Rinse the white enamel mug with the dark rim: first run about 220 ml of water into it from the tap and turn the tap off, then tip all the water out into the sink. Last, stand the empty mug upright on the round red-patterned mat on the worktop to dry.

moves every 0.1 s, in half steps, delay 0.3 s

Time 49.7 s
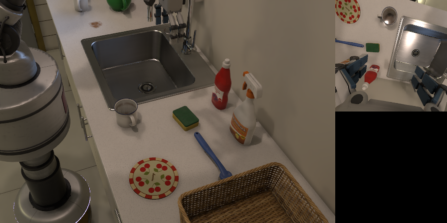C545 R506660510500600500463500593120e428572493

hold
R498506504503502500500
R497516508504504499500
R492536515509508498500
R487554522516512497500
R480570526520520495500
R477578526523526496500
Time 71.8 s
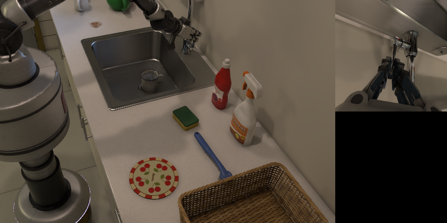C545 R538707583558560555435493576011e450611520

hold
R507504505513502491525
R500502500517502480500
R497502497514502480500
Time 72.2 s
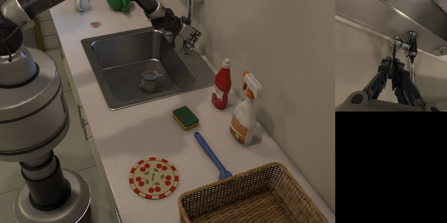C545 R538707583558561554436492577011e450611520

hold
hold
hold
hold
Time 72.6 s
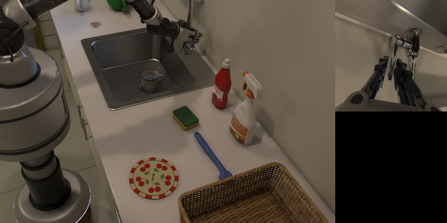C545 R538708582564551557436494577023e450612521

hold
hold
hold
R496496496
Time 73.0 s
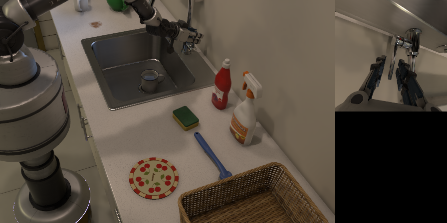C545 R538708582565550558436493577036e450612521

R488490489
R476484479
R465486473499500501540
R454494466497500503540
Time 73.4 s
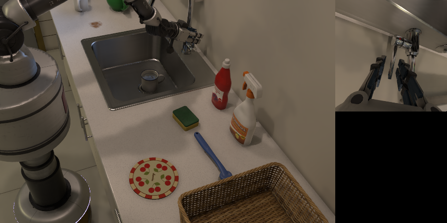C545 R537707582565550558436493577036e450612521

R441510464494500505540
R435534467490502507540
R432554472488504508540
R431572476487504509540
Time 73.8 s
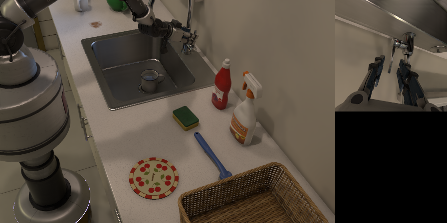C545 R531705577564551557436494577042e447604518

R429582478485504511540
R430584485485502511540
R430586493485500513535
R433582509487498512500
